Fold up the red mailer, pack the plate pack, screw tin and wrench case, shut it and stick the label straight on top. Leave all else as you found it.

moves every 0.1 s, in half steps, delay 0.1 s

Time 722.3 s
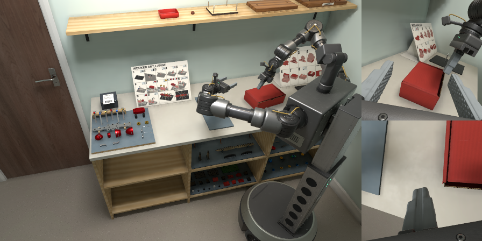C542 R629761622469595507575520563000e698667645 L579739612575505566566499425080e533707506

R499498498500498500500 B500500584
B500500585
B500500586
R502500499 B500500587
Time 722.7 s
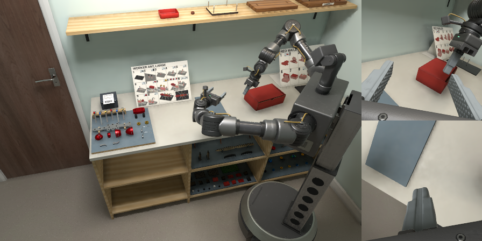C542 R599760602468595498554520582000e655667643 L554739579554505584584499446080e541707460

B500500588
B500500587
B500500586
B500500585
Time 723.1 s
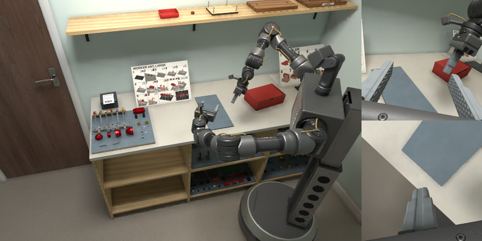C542 R580761581469595491535520592000e630667635 L542739548534505594594499466080e552707433

B500500582
B500500579
B500500575
B500500573
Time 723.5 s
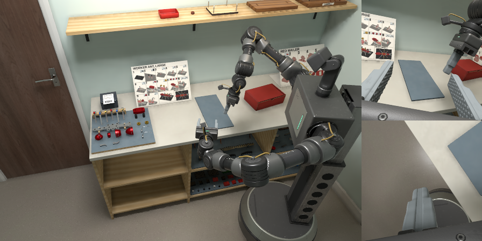C542 R565761554472595484512520597000e601667618 L536739513511505599599499489080e574707404

B500500567
R501500502 B500500563
B500500558
L499500503 B500500552
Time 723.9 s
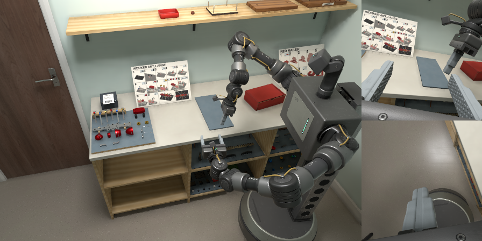C542 R558761527476595478490520597000e576667595 L539739480488505599599499512080e602707380

B500500546
B500500541
R501500502 L501498502 B500500534
R501500502500502500500 B500500528
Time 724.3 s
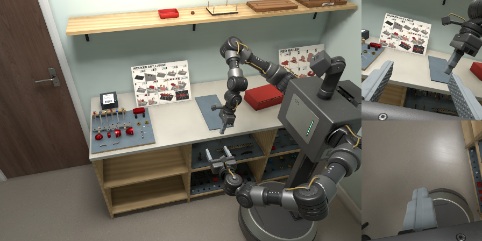C542 R556761512479595476478520596000e568667584 L543739463477505597597499523080e615707373

B500500521
R499498503 L499500503 B500500515
R500498504 L499500503
B502500502
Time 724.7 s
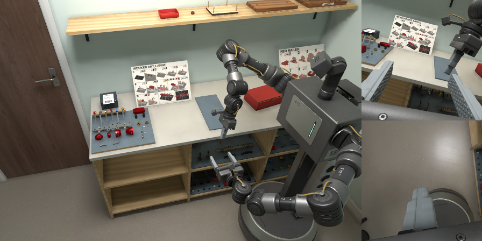C542 R556760503481595475473520594000e563667576 L546739454470505595595499530080e624707369

B508500500
B517500500
B526500499
B533500500
